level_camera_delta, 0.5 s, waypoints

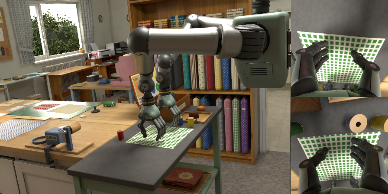R 67 487 1451, 2 100 -1, 87 -2 -50, 59, tips 0 -39 145, 23 38 147, 0 37 147, -23 37 147. L -18 490 1295, 2 100 -1, -87 2 50, 60, tips 0 40 145, 23 -38 147, 0 -38 147, -23 -37 146. Base. Camera 526, -2 23 97, 100 10 0

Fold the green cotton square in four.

R497525499499500500501t500500500i500500500m500500500r500501500 L499527500500500500501t500500500i500500500m500500500r500500500 B500500500
